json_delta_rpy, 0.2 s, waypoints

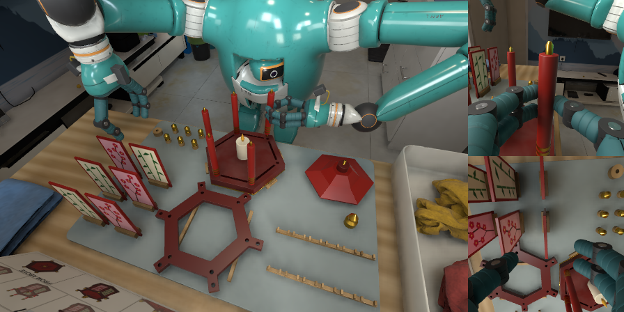R 552 -177 1020, 0 0 -100, -100 0 0, 60, tips 0 -39 145, 12 38 147, -12 38 147. L 323 86 935, 4 -100 -5, -100 -4 1, 11, tips 0 15 145, 12 -13 146, -12 -14 146. Base. Camera 848 190 1340, -62 -27 -74, -33 94 -7

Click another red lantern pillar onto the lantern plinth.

{"right": {"position": {"x": 0.1, "y": 0.0, "z": -0.1}, "thumb": {"thumb_x": 0.0, "thumb_y": -0.2, "thumb_z": 0.0}, "index": {"index_x": 0.0, "index_y": -0.1, "index_z": 0.1}, "middle": {"middle_x": 0.0, "middle_y": -0.1, "middle_z": 0.1}}, "left": {"position": {"x": -0.1, "y": 0.0, "z": -2.7}, "grip": 0.00, "thumb": {"thumb_x": 0.0, "thumb_y": -24.7, "thumb_z": -13.1}, "index": {"index_x": 0.0, "index_y": 21.7, "index_z": -10.7}, "middle": {"middle_x": 0.0, "middle_y": 21.2, "middle_z": -9.9}}, "base": {"forward": 0.0, "left": -0.1, "turn_left": 0.0}}
